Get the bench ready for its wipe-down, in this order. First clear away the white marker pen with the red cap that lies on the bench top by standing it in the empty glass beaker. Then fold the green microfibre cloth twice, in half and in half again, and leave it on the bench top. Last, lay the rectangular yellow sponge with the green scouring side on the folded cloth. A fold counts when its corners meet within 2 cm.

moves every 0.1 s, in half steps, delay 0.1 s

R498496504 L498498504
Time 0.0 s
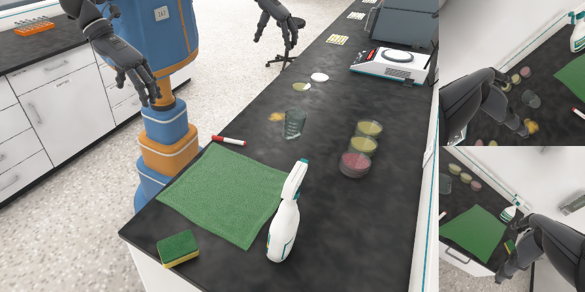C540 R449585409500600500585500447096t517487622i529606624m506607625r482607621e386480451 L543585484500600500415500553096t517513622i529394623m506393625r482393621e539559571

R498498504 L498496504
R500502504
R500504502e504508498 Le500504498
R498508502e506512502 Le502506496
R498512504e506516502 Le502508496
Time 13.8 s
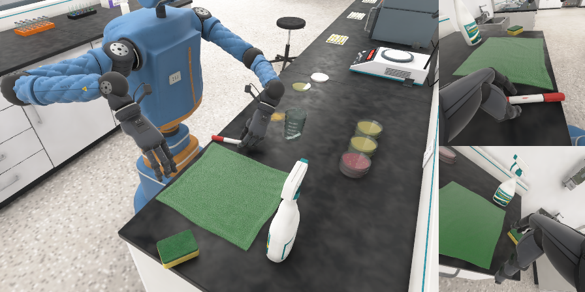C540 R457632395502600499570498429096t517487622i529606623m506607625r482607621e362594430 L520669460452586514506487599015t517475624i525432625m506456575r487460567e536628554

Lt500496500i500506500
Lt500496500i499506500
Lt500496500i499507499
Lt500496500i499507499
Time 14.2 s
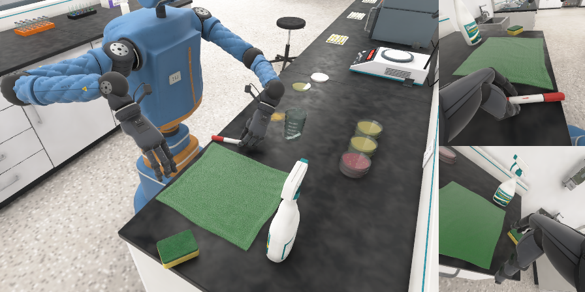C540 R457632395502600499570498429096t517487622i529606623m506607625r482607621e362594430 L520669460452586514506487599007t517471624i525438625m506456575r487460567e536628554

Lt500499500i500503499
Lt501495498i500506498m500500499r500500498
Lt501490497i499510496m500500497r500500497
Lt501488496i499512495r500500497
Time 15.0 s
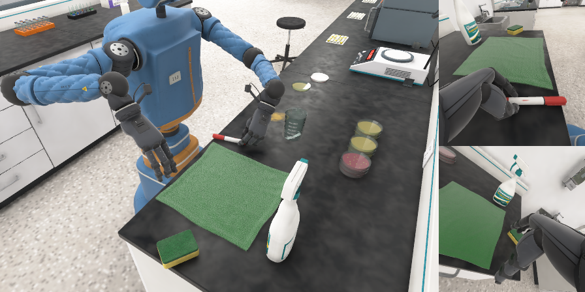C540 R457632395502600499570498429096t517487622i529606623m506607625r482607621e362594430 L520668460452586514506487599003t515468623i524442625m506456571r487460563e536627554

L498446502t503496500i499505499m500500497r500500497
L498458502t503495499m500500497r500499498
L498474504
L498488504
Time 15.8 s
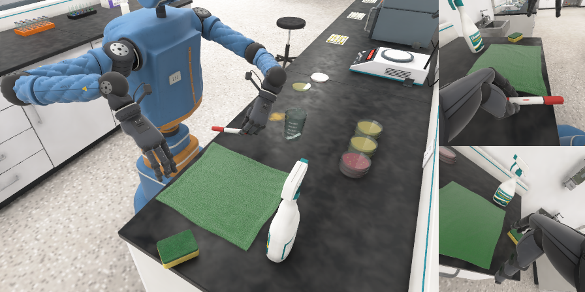C540 R457632395502600499570498429096t517487622i529606623m506607625r482607621e362594430 L520657460452586514506487599004t516469624i525442625m506456566r487459559e538622554

L527464511499494482500
L535452512497492476500
L543442514497490472500
L547438516498490468500e519444515
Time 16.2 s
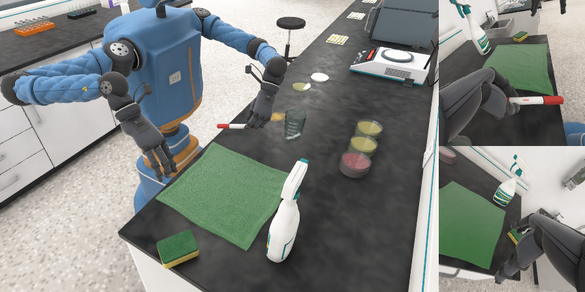C540 R457632395502600499570498429096t517487622i529606623m506607625r482607621e362594430 L526650462463592512500487599004t516469624i525442625m506456566r487459559e541617556

L549436516498490466500e517440515
L547438516498490468500
L543442514498490468500
L541446514496490468500
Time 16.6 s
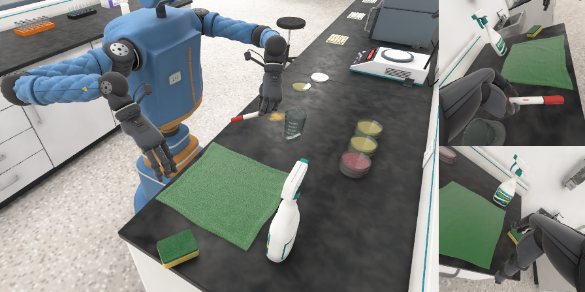C540 R457632395502600499570498429096t517487622i529606623m506607625r482607621e362594430 L538637464485599508490490599004t516469624i525442625m506456566r487459559e545605560

L537448514496490468500
L535452514498490466500
L535452514498488466500
L535454514498488468500
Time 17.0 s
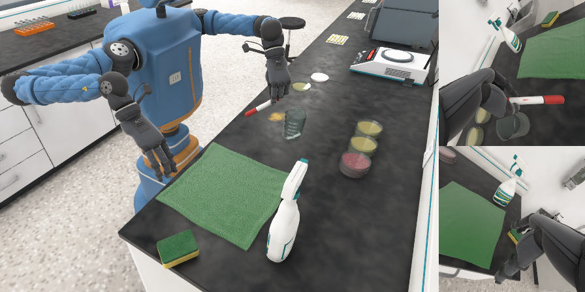C540 R457631395502600499570498429096t517487622i529606623m506607625r482607621e362594430 L547626466510599506480496598004t516469624i525442625m506456566r487459559e547596563

L533456512496490468500
L531458513496490468500
L531466513498490466500e496472504
L529476511498490466500e496476504
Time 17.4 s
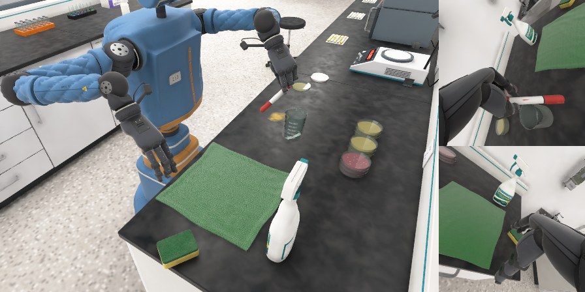C540 R457632395502600499570498429096t517487622i529606623m506607625r482607621e362594430 L556617469533594506472504596004t516469624i525442625m506456566r487459559e547589565

L526484509498490468500e496484500
L526490509496488468500e496490496
L524492509496488468500
L524490509498490468500
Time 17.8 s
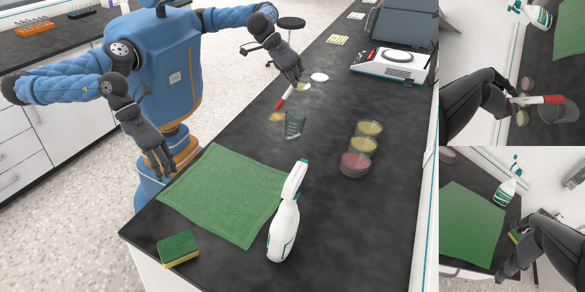C540 R457632395502600499570498429096t517487622i529606623m506607625r482607621e362593430 L563613470555583508466513593004t517469624i525442625m506456566r487459559e546584565

L522492509499492470500
L520492507499492472500
L514494505499494480500
L508496506497496488500
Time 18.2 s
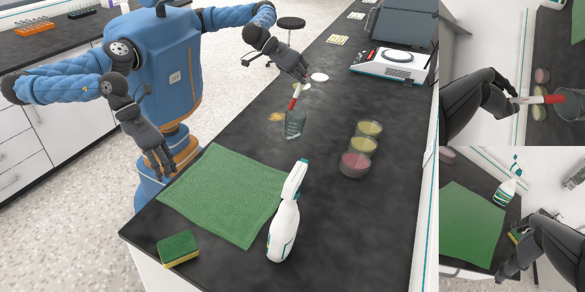C540 R457632395502600499570498429096t517487622i529606623m506607625r482607621e362593430 L569611472572569512464523590004t517469624i525442625m506456566r487459559e545583564

L504498506500498494500
L500498504
hold
hold
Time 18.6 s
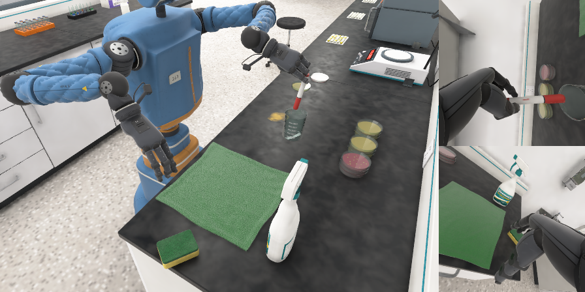C540 R457632395502600499570498429096t517487622i529606623m506607625r482607621e362593430 L570611472575564513463525589004t517469624i525442625m506456566r487459559e545583564

L504502506
L510512507
L510528509
L508544508
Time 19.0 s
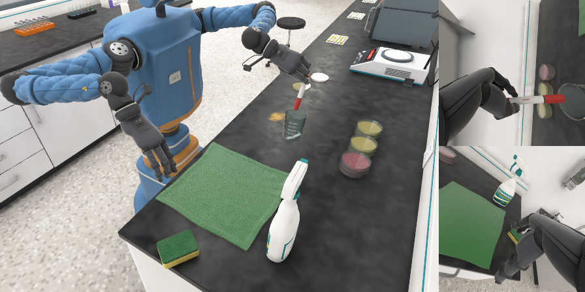C540 R456632395502600499570498429096t517487622i529606623m506607625r482607621e362593430 L571612472575564513463525590004t517469624i525442625m506456566r487459559e546584564

L502562506e506530500
L496574504e504534496
L492576502e502540492
L492568502e500540490
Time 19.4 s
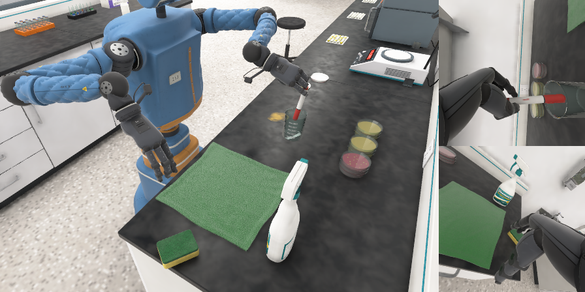C540 R457632395502600499570498429096t517487622i529606623m506607625r482607621e362594430 L572623473575564513463525590004t517469624i525442625m506456566r487459559e547591565

L496554504e500532492
L498538504
L498522502
L498512502t501496499i500504498
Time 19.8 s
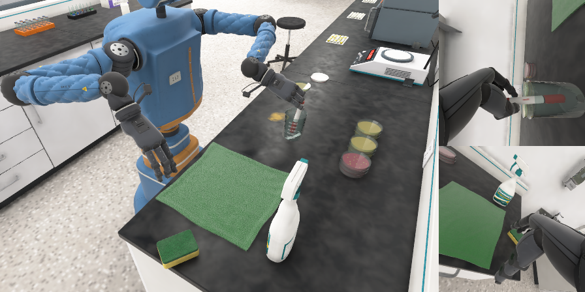C540 R457632395502600499570498429096t517487622i529606623m506607625r482607621e362594430 L571638473575564513463525589004t517469624i525442625m506456566r487459559e547597563

Lt500499500i500501500
L500500504t500501500i500499500
Lt500501500i500499500
Lt500502500i500498500
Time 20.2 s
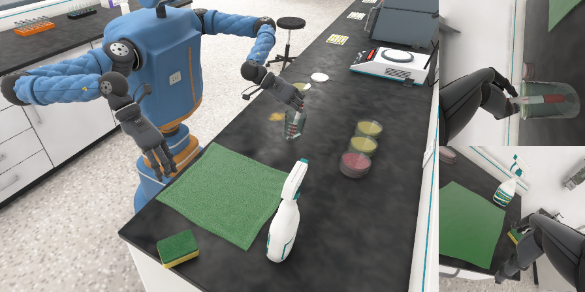C540 R457631395502600499570498429096t517487622i529606623m506607625r482607621e362594430 L571640473575564513463525590006t516470624i525440626m506456566r487459559e547599563

Lt500502500i500497500
Lt500505500i500493500m500500501r500500501
Lt501507500i501491500m500500505r500501504
Lt501504500i501494500m500500506r500501505
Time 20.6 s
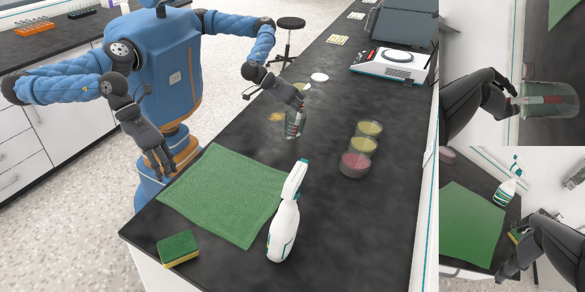C540 R457632395502600499570498429096t517487622i529606623m506607625r482607621e362594430 L571640473575564513463525590010t516473624i525437625m506456566r487459559e547599563

Lm500500506r500501505
Lm500500504r500500504
hold
hold
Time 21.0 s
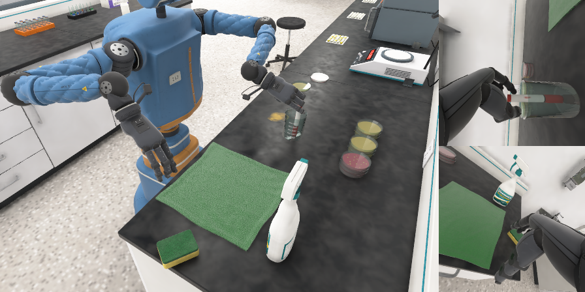C540 R457632395502600499570498429096t517487622i529606623m506607625r482607621e362594430 L571640473575564513463525590017t517477624i526431625m506456573r487460565e547599563

Lr500500501
hold
hold
hold
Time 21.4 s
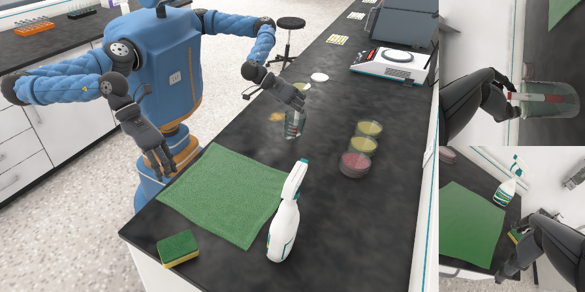C540 R457632395502600499570498429096t517487622i529606623m506607625r482607621e362594430 L571640473575564513463525590017t517477624i526431625m506456574r487460567e547599563

hold
hold
hold
hold
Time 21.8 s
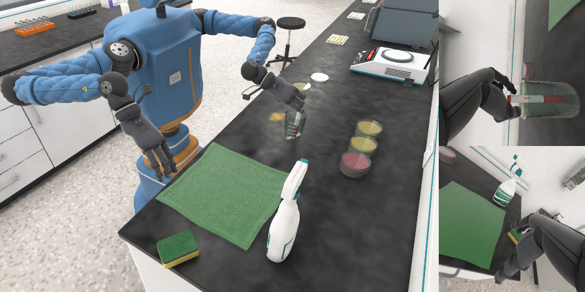C540 R457632395502600499570498429096t517487622i529606623m506607625r482607621e362594430 L571640473575564513463525590017t517477624i526431625m506456574r487460567e547599563

hold
hold
hold
hold
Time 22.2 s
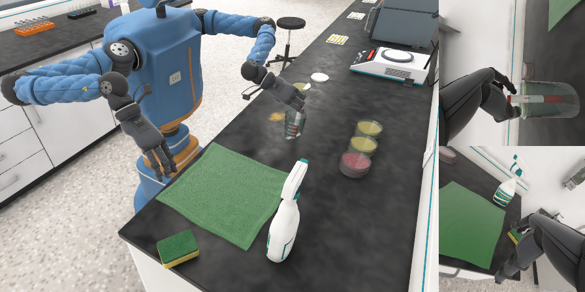C540 R457632395502600499570498429096t517487622i529606623m506607625r482607621e362594430 L571640473575564513463525590017t517477624i526431625m506456574r487460567e547599563

hold
hold
hold
hold
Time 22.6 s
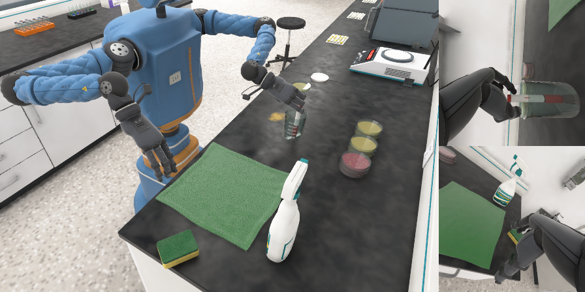C540 R457632395502600499570498429096t517487622i529606623m506607625r482607621e362594430 L571640473575564513463525590017t517477624i526431625m506456574r487460567e547599563

hold
hold
hold
hold
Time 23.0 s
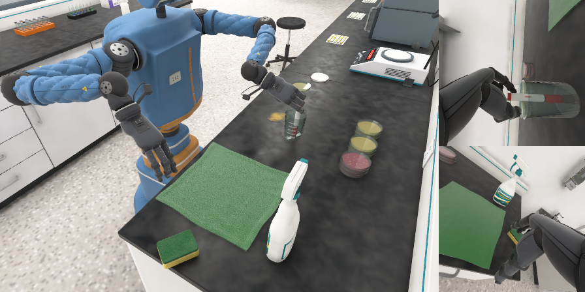C540 R457632395502600499570498429096t517487622i529606623m506607625r482607621e362594430 L571640473575564513463525590017t517477624i526431625m506456574r487460567e547599563

hold
hold
hold
hold
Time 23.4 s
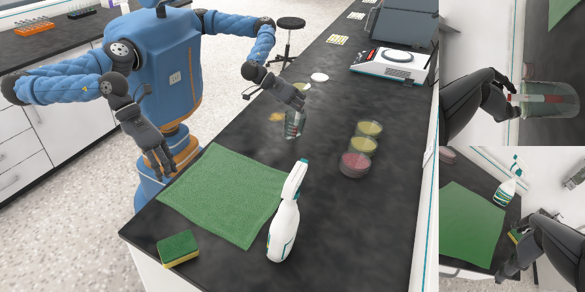C540 R457632395502600499570498429096t517487622i529606623m506607625r482607621e362594430 L571640473575564513463525590017t517477624i526431625m506456574r487460567e547599563

hold
hold
hold
hold
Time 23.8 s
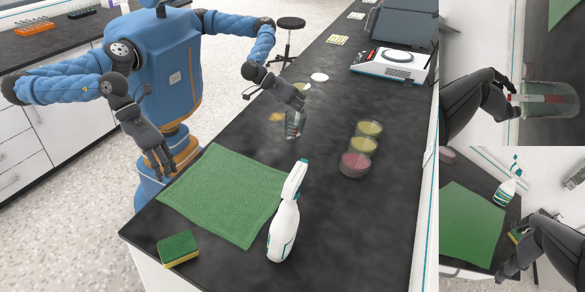C540 R457632395502600499570498429096t517487622i529606623m506607625r482607621e362594430 L571640473575564513463525590017t517477624i526431625m506456574r487460567e547599563

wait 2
Rm500499500
Rm500485500r501492501
Rm500453486r503463497
Ri500499500m500445466r505438472
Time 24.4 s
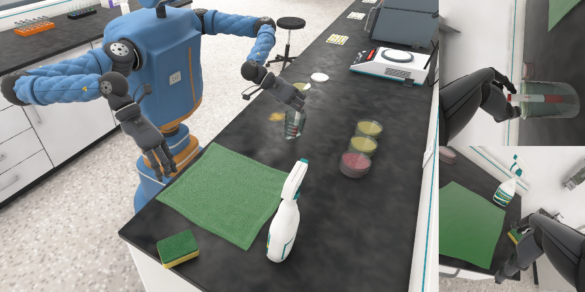C540 R457632395502600499570498429096t517487622i529606623m506603625r482605621e362594430 L571640473575564513463525590017t517477624i526431625m506456574r487460567e547599563

Rm500458454r504447451
Rm500482465r501473455
Rr500494476
hold
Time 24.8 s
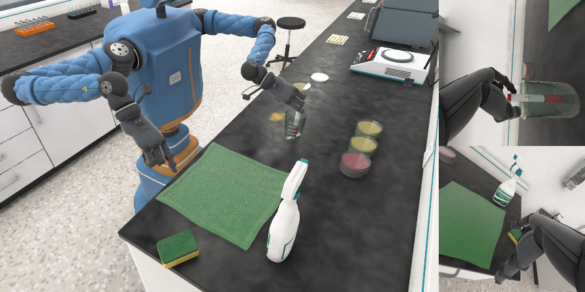C540 R457632395502600499570498429071t517487622i529605624m506545580r487541578e362594430 L571640473575564513463525590017t517477624i526431625m506456574r487460567e547599563

Rr500500495
R498500504t500505502i499490502r500501496 L494492502t500504500i501495500
R498506504t500511502i498484502 L488482501
R498514502i499485501 L480470499498498500500t500504500
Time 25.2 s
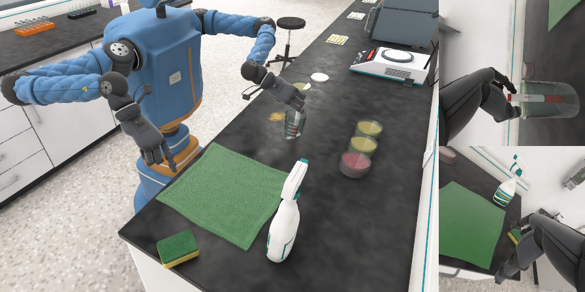C540 R457632395502600499570498429069t517488622i529603624m506544575r487540568e362594430 L571640473575564513463525589018t517478624i526430625m506456574r487460567e547599563

R500526502t500510500i499489499 L470458497498498502500
R500534504t500511500i499490500 L460460494496498506500t500498500i500503500
R498538504t500511500i499488500 L452470494493494512500
R498542504t500512500i499488500 L450486492487492519500e487498479
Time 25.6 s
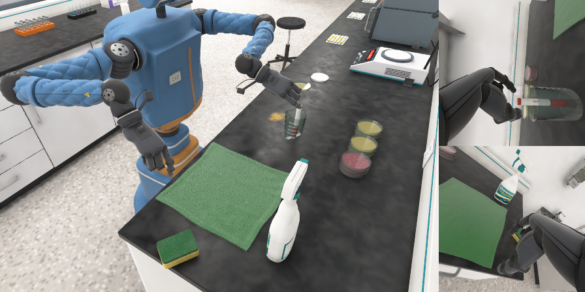C540 R457638395502600499570498429045t517502624i527584625m506544575r487540567e361593431 L565633472574566513462526589023t517481624i526427625m506456574r487460567e546595561

R500542504t500510500i500495500 L447504491485490523500e487508479
R500542504t500509500i500495500 L448516493483488525500
R498542502t500508500 L446520493481486527500
R498540502t500500499i500495499m500500499 L448520493481486529500
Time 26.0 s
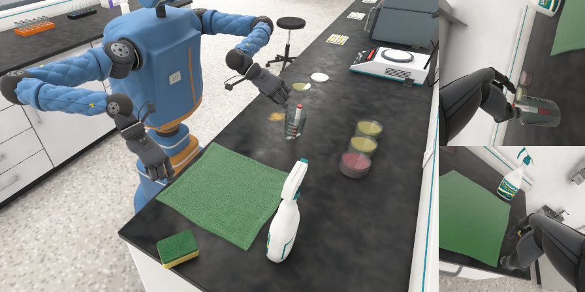C540 R456648395502600499570498429027t517515624i526574625m506544575r487540567e362593430 L553634469561579510451528582020t517479624i526429625m506456574r487460567e543597557

R500536504t501514497i499482495m500500497r500500498 L446520493483488529500
R500528504t500503500i500500501m500500499r500500499 L448520493483488527500
R500518502t500510499i499494499r500500499 L448520493481488527500
R498510502t499497501i501509502m500500502r500500501 L448520493481488527500e489528489
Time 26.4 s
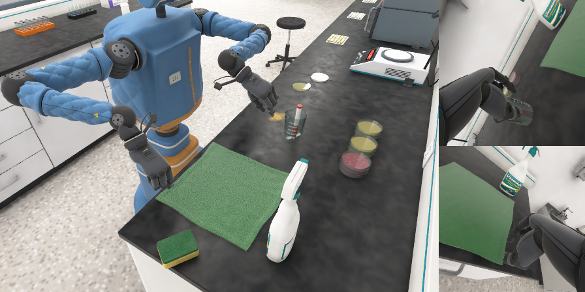C540 R456656395502600499570498429011t518525622i525562623m506544573r487540566e362594430 L540639466542591504437526573020t517479624i526429625m506456574r487460567e541604553

Rm500500501 L448520493483488529500
L448520493483488529500
L448522493481486527500e490520491
L448522493481486527500e494500492
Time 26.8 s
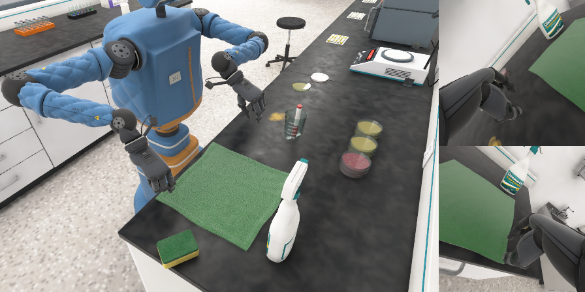C540 R456658395502600499570498429018t517523623i526570625m506544575r487540567e363594430 L528645464521598494425520563020t517479624i526429625m506456574r487460567e539611551

Rt500499500 L446520493481488527500e496492492
L448522495483488529500e496492494
L448522495483488529500e494508494
L448522495481488527500e490530495
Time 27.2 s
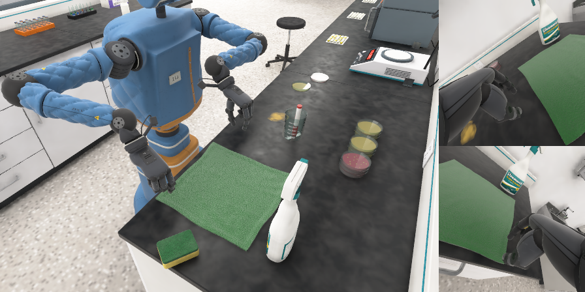C540 R456658395502600499570498429019t516522623i526571625m506544575r487541567e363594430 L516650461502598481416512553020t517479624i526429625m506456574r487460567e537610549

L448524495481488527500
L450520492483488527500
L452520494485490525500
L462516496487492521500e490530498
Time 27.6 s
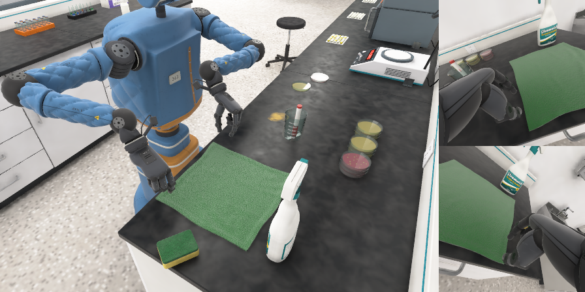C540 R456658395502600499570498429019t516522623i526571625m506544575r487540567e363594429 L504655459484593468410500544020t517479624i526429625m506456574r487460567e535618549

L474510499491494514500e496512498
L484504501494496508500e498502498
hold
hold
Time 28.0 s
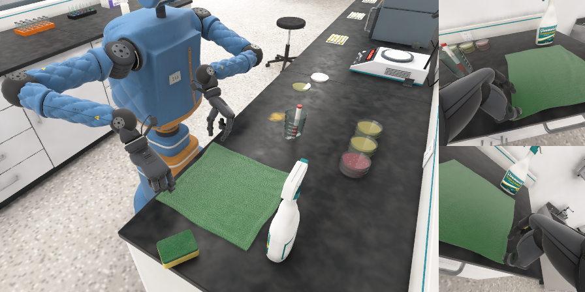C540 R456658395502600499570498429019t516522623i526571625m506544575r487541567e363594429 L497658457475588460408492539020t517479624i526429625m506456574r487460567e534622548

hold
R500510502 L498512500
R500526502 L496528498
R500536502 L496538498
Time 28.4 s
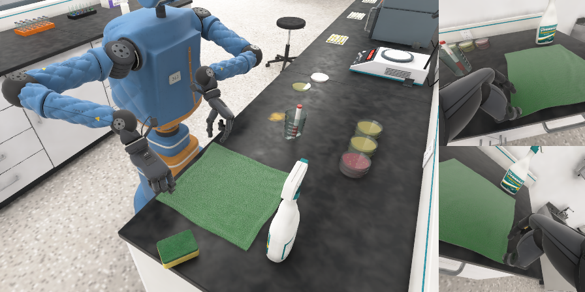C540 R456660395502600499570498429019t516522623i526571625m506544575r487541567e363595429 L497661457475588460408492539020t517479624i526429625m506456574r487460567e533623548

R500538502 L496540500
R500530502 L496530502
R500518502500502500500 L498516502
R500506502 L500506502
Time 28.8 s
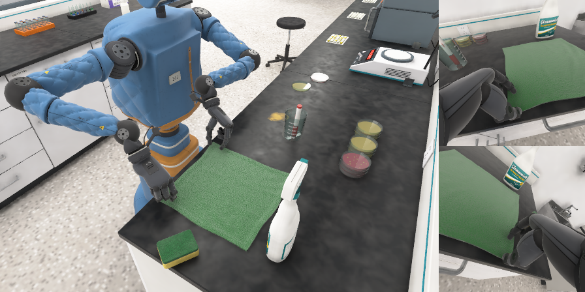C540 R457667395502600499570498429019t516522623i526571625m506544575r487541567e365596428 L496668456475588460408492539020t517479624i526429625m506456574r487460567e532627549

hold
Ri500501500 L500502502500498500500
Li500499499
hold
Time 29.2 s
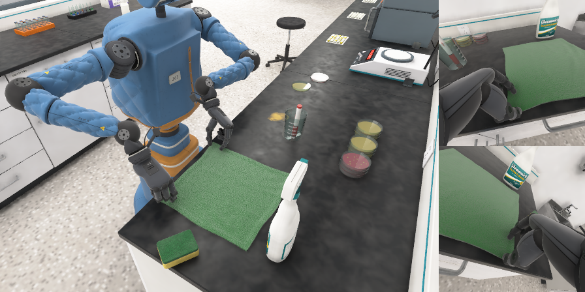C540 R457668395502600499569498428019t516521623i526570625m506544575r487541567e365597428 L496669456476588459408492539019t517479624i526430625m506456574r487460567e531628549

Rt501502500i500498500 Lt500497500i500504500
R500500502t501504500i500496500 L502500502t500495500i500503501
R504500500 L504500500t500495500i500504500e502492498
R506500500t500504500i499496500 L504500500t499495500i499506500
R504500500t500504500i499496500 L504500500t499495500
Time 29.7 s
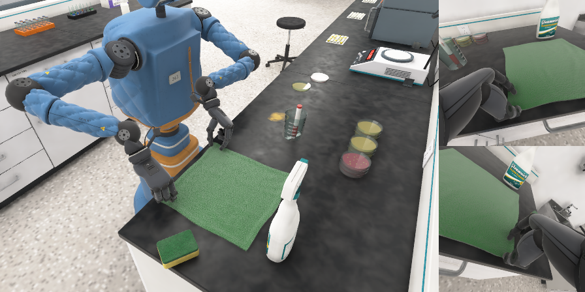C540 R457668394502600499569498428016t517523623i525568625m506544575r487541567e365597427 L496669456476588459408492539015t517476624i525432625m506456574r487460567e532627548

R504500500i500496500 L504500500i499505500
R504500500t500504500i499496500 L506500498t500495500i500506500
R504500500t500504500i499496500 L506500498t500494500i500506500
R506500500i499496500 L504500498i500506500
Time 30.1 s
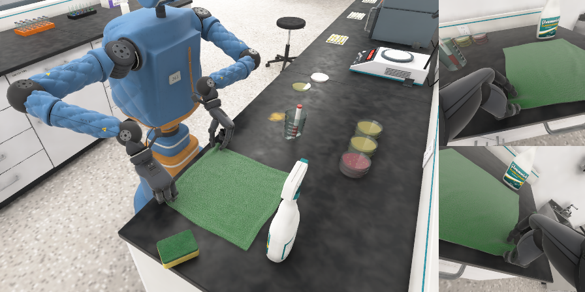C540 R458668394502600499569498428010t516527623i525563625m506544575r487541567e366598427 L498669455476588460408492539007t517471624i525439625m506456574r487460567e532627548

R506500500t500504500i499496500 L504500500t499494500i499506500
R504500500t500504500i499496500 L506500500t499493499i499507499
R504500500t500504500i499496500 L508502498t499492499i499508499
R504500500t500504500i499496500 Lt500496499i499508498
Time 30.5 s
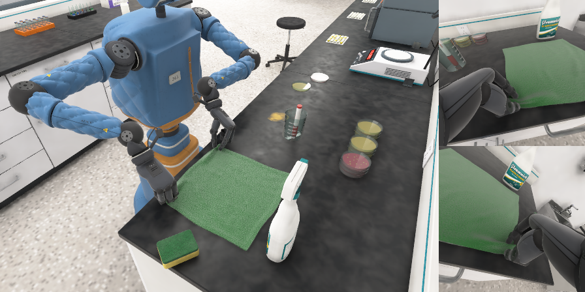C540 R459668393502600499569498428003t516531623i524557625m506544575r487541567e367599426 L498668454475588460408492539002t517468625i524444626m506456574r487460567e532627548

R504500502t500505500i499496500 L504502502t501492498i500506498
Rt500505500i499496500 L502500502t501487496i499510496m500500499r500500498
R498490504t501506500i500495500 L500492502t501483495i499512495m500500497r500500497
R494478508t501507500i500495499 L496478502i499512495
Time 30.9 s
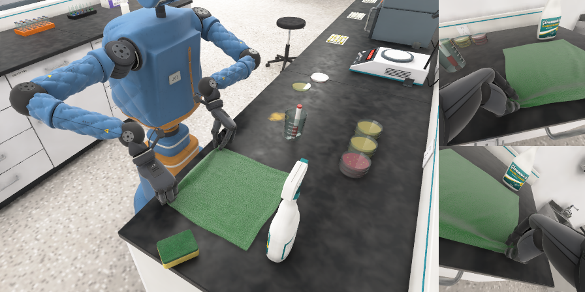C540 R460668393502600499569498428000t516534624i524553625m506544575r487541567e368600426 L499669454475588460408492539000t517466624i524448625m506456574r487460566e532627548

R495458512t501507499i500494498 L490458504t501487496i499511496m500500497r500500497
R493444514t501505499i500496499 L486446505t501491498i499507498m500500497r500500497
R493452512t501509497i499491497m500500499r500500499 L488452505t501492498i499506498m500500497r500500497e500474490
R496468508t502513496i499488495m500500497r500500497 L492466504m500500497r500499497
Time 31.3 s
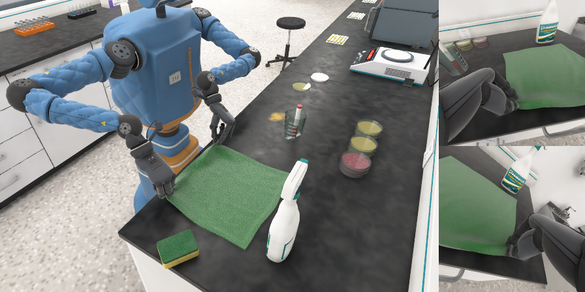C540 R459660394502600499569498428000t516535625i524551625m506544575r487541567e365597428 L498661454476588460408492539000t516464624i524447625m506456570r487460562e532624547

R498482504t502516495i499485494 L496482502i499507498
Rm500500497r500500497 L498494502
Rm500500497r500500497
Rm500500497r500500497
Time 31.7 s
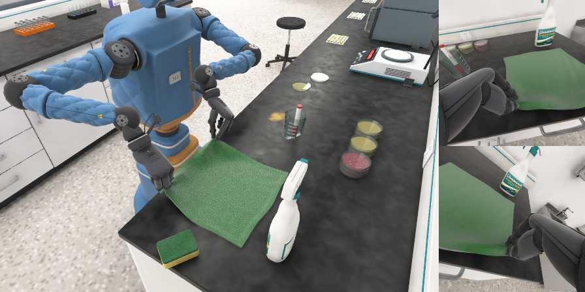C540 R459656395502600499569498428000t516536624i524551625m506544572r487541564e364596428 L497657454476588460408492539000t516464624i524447626m506456567r487459559e532621546

R498496504m500500497r500500497 L500496504r500500501
R496486508m500500497r500500497 L498486508
R495472514m500500497 L495472514e510472502
R489452523m500500497r500501497 L493452526e516448503
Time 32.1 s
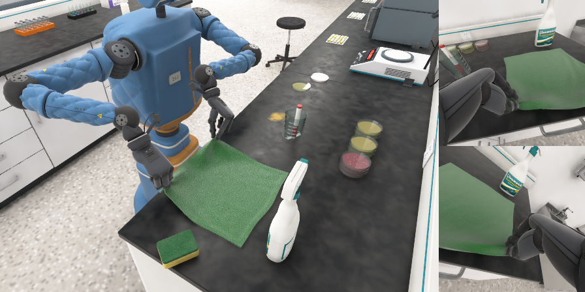C540 R458655395502600499569498428000t516536624i524551625m506544568r487541560e364595429 L496656455476588460408492539000t516464624i524447626m506456567r487459560e532621546

R485436527m500500497e481490515 L492436534e518434505
R483426529m500501498 L490426535e516420505
R485424529m500501498r500501499 L490424533e512410507
R491428520 L493428524t501490498i499508497r500500499e506420508
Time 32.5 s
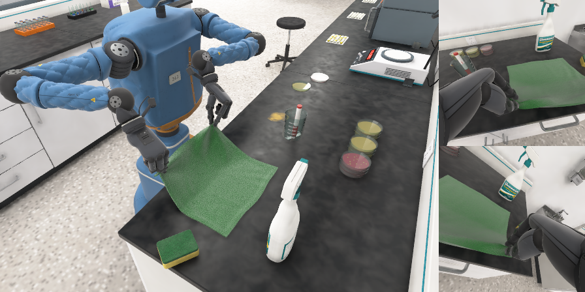C540 R456643400502600499569498428000t516536624i524551625m506544564r487542557e360592432 L495644461476588459408492539000t516464624i524447626m506456567r487459560e536606547

R497440512 L499442516t501491498e504444510
R508476502r500501500 L510476504e504480508
R518510493 L518510493e504510504
R525540489 L523538487e506528504
